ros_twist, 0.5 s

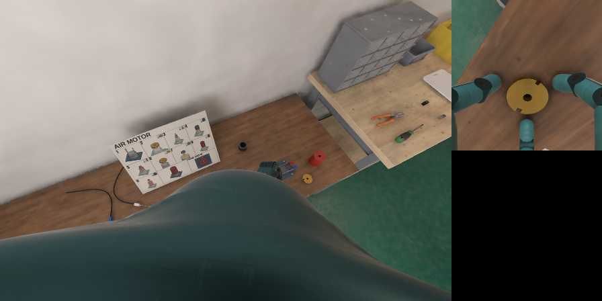R 321 -168 15, 0 0 -100, 74 67 1, 68, tips 0 -42 153, 37 21 152, -37 21 152. Base. Camera 91 9 949, 44 6 -90, 14 -99 0

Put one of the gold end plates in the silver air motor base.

twist: {linear: {x: 0.000, y: 0.001, z: 0.003}, angular: {x: 0.00, y: 0.00, z: 0.00}}
gripper: {position: 0.055}
thumb: {thumb_x: 0.000, thumb_y: 0.015, thumb_z: 0.000}
index: {index_x: -0.012, index_y: -0.007, index_z: -0.001}
middle: {middle_x: 0.012, middle_y: -0.007, middle_z: -0.001}
cmd_vel: {linear: {x: 0.000, y: 0.000}, angular: {z: 0.000}}
